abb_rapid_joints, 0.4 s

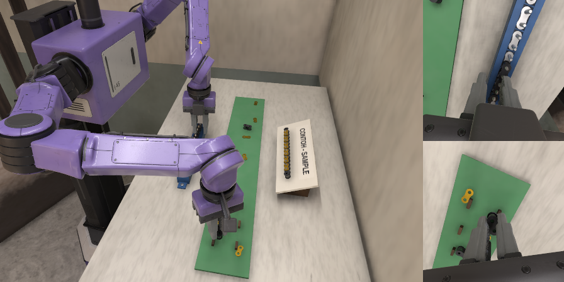R joints 108 61 67 83 -50 -101 -79, 554 -405 67, 1 0 -100, -78 -63 -1, 14. L joints 134 -3 53 99 -24 -65 11, 402 -60 73, 0 0 -100, -98 -22 0, 22. Torso joints 671. Base. Camera 656 -802 643, -22 75 -62, 96 28 0
T_ROB_R: MoveAbsJ [107.9,61.4,67.0,82.9,-49.6,-100.7,-78.7], vmax, fine, tool0;
T_ROB_R: g_MoveTo 14.3;
T_ROB_L: MoveAbsJ [134.2,-3.3,52.8,99.0,-24.0,-64.8,11.0], vmax, fine, tool0;
T_ROB_L: g_MoveTo 22.3;
Set_torso [671.1];
Set_base [0.0,0.0,0.0];

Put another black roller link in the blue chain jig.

T_ROB_R: MoveAbsJ [114.7,65.1,64.3,104.5,-49.1,-102.0,-48.3], vmax, fine, tool0;
T_ROB_R: g_MoveTo 9.1;
T_ROB_L: MoveAbsJ [135.6,-1.0,46.0,97.4,-20.1,-63.6,20.1], vmax, fine, tool0;
